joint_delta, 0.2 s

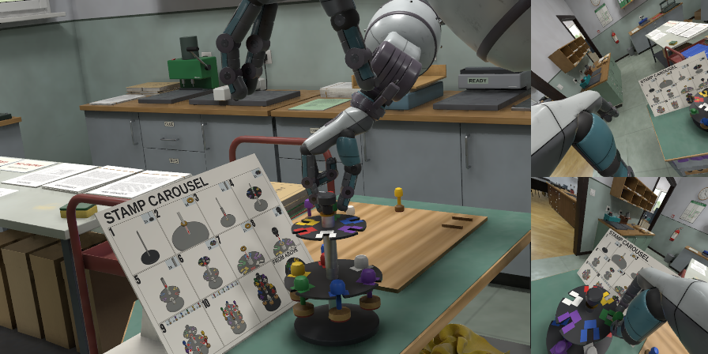R joints 118 19 -105 113 52 -65 98, 627 179 213, -3 17 -98, 98 21 0, 6, tips 22 39 153, 24 76 155, 9 56 78. L joints 33 74 34 111 79 -103 11, 511 605 489, 0 0 -100, -100 0 0, 119, tips 21 14 152, 30 -130 154, 6 -130 154. Torso joints 497. Base. Camera 241 1377 590, 38 -89 -25, -93 -37 -10

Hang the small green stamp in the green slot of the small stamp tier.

R500488499487506518479494t501507498i501493498m500500500 L500500499501500501501500 B500500500
